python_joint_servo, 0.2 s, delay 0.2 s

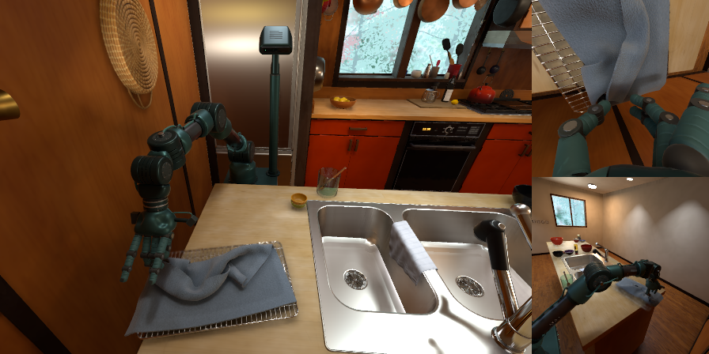R joints 9 44 56 -5 62 -3, 790 -103 1021, 29 0 -96, 96 -2 29, 29, tips 0 -25 144, 35 103 129, 12 22 146, -12 22 146, -35 102 129. Camera 1212 213 1552, -85 -5 -52, -7 100 0
arm.servo_j([0.156, 0.772, 0.982, -0.088, 1.089, -0.050])
arm.gripper.move(0.029)
arm.move_thumb(0.000, -0.025, 0.144)
arm.move_index(0.035, 0.103, 0.129)
arm.move_middle(0.012, 0.022, 0.146)
arm.move_ring(-0.012, 0.022, 0.146)
arm.move_little(-0.035, 0.102, 0.129)

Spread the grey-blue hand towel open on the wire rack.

arm.servo_j([0.144, 0.803, 0.999, -0.024, 1.080, -0.012])
arm.gripper.move(0.028)
arm.move_thumb(0.000, -0.024, 0.144)
arm.move_index(0.035, 0.103, 0.128)
arm.move_little(-0.035, 0.103, 0.129)
